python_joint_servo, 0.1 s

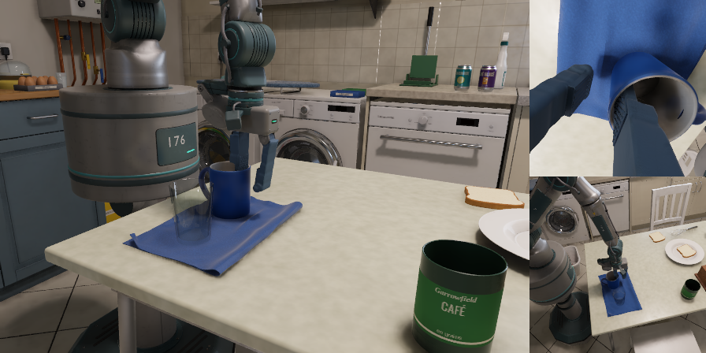R joints 19 42 121 -2 18 -107, 452 -145 68, -3 0 -100, -100 0 3, 28. Torso joints 216. Camera 852 -750 294, -49 83 -28, 86 51 1
arm.servo_j([0.324, 0.740, 2.106, -0.037, 0.318, -1.860])
arm.gripper.move(0.028)
torso.move(0.216)

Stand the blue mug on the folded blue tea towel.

arm.servo_j([0.327, 0.731, 2.115, -0.038, 0.318, -1.863])
